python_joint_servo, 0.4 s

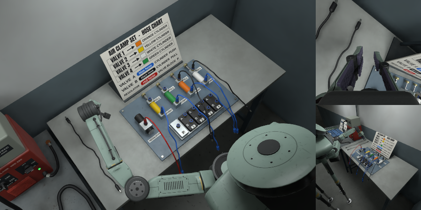R joints -60 95 72 75 -97 -78 -41, 886 173 985, 46 -25 -85, 31 -85 42, 26. Torso joints 618. Base. Camera 134 390 2236, 38 -31 -87, -69 -72 -5
arm.servo_j([-1.046, 1.656, 1.253, 1.307, -1.690, -1.357, -0.713])
arm.gripper.move(0.026)
torso.move(0.618)
base.move(0.000, 0.000, 0.000)

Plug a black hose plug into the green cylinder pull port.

arm.servo_j([-0.994, 1.689, 1.320, 1.278, -1.554, -1.265, -0.526])
arm.gripper.move(0.025)
